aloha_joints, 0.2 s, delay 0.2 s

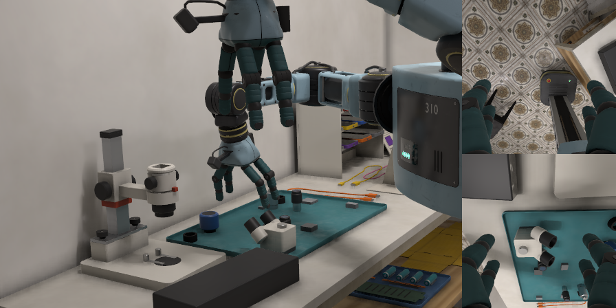R joints 89 90 -87 126 91 -105 90, 320 -386 150, -19 -14 -97, 59 -81 0, 106, tips 19 -61 131, 19 61 131, -19 61 131, -19 -61 131. L joints 132 34 -103 66 -62 115 -56, 495 238 429, 0 0 -100, 0 -100 0, 112, tips 19 66 131, 19 -66 131, -19 -66 131, -19 66 131. Torso joints 625. Base. Camera 773 1108 567, -27 -94 -20, -96 28 -5
[2.308, 0.598, -1.789, 1.147, -1.089, 2.003, -0.983, 1.00, 0.019, 0.066, 0.131, 0.019, -0.066, 0.131, -0.019, -0.066, 0.131, -0.019, 0.066, 0.131, 1.558, 1.579, -1.519, 2.205, 1.593, -1.836, 1.566, 0.95, 0.019, -0.061, 0.131, 0.019, 0.061, 0.131, -0.019, 0.061, 0.131, -0.019, -0.061, 0.131, 0.625, 0.000, 0.000, 0.000]

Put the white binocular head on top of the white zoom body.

[2.308, 0.592, -1.781, 1.134, -1.093, 2.013, -0.986, 1.00, 0.019, 0.066, 0.131, 0.019, -0.066, 0.131, -0.019, -0.066, 0.131, -0.019, 0.066, 0.131, 1.597, 1.707, -1.608, 2.132, 1.740, -1.800, 2.222, 0.95, 0.019, -0.061, 0.131, 0.019, 0.061, 0.131, -0.019, 0.061, 0.131, -0.019, -0.061, 0.131, 0.622, 0.000, 0.000, 0.000]
